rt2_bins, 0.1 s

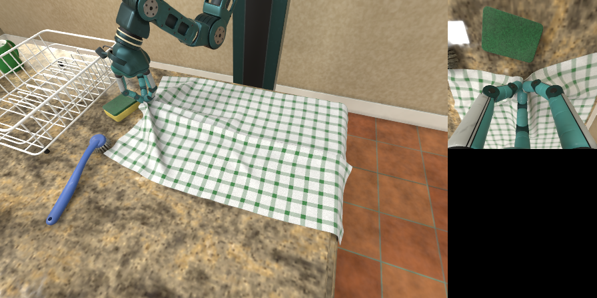R 567 -172 62, 0 0 -100, -85 53 0, 2, tips 0 -9 152, 8 5 151, -8 5 151. Camera 988 247 498, -57 -24 -79, -34 94 -4

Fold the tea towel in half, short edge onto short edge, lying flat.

0 128 125 130 128 128 127 198 128 128 128 128 128 128 128 128 128
